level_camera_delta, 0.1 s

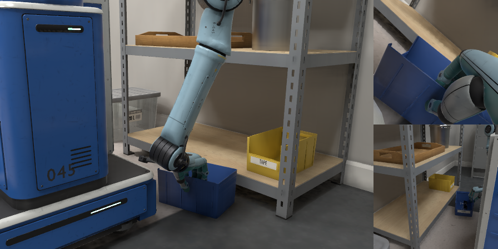R 12 476 1103, 14 94 32, 36 -35 86, 0, tips 19 45 147, 27 61 150, 5 60 147, -15 57 145, -33 60 130. Camera 570, 0 24 97, 100 -2 0

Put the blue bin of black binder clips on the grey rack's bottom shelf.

R500484500501500500500t502526490i497483493m500497497r501496498l500499500
